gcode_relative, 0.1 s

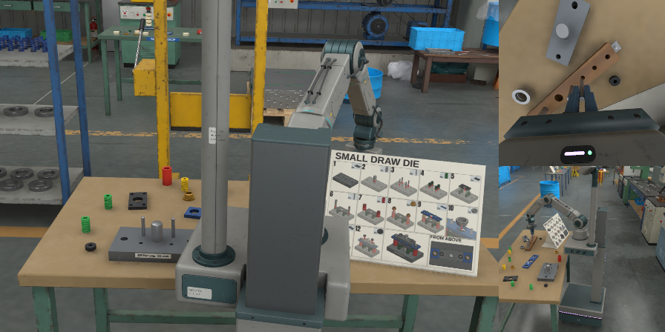R 648 -180 102, 0 0 -100, -46 -89 0, 9. Base. Camera -1068 -55 809, 92 13 -37, 15 -99 3

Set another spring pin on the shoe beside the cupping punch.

G91 G1 X-2.6 Y2.9 Z4.5 A0.0 B0.0 C0.5 S0.0
